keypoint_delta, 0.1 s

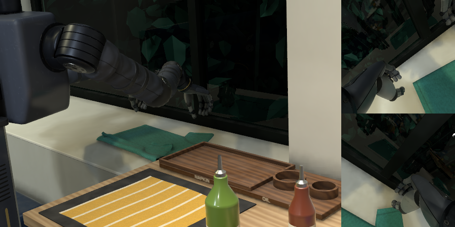R 59 576 2011, 8 99 6, 74 -10 66, 22, tips 15 28 125, 21 65 125, 4 65 125, -12 66 122, -28 68 109. L -163 577 2154, 5 100 4, -74 7 -66, 22, tips 15 -28 124, 21 -65 125, 4 -65 125, -12 -66 121, -28 -68 109. Base. Camera 652, -2 27 96, 100 7 0

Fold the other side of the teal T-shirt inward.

R500499498497501497504500503t500499500i501500500m500500500r500500500l500500500 L500499498497501498503500504t500500500i500500500m500499500r500500500l500500500 B500500500
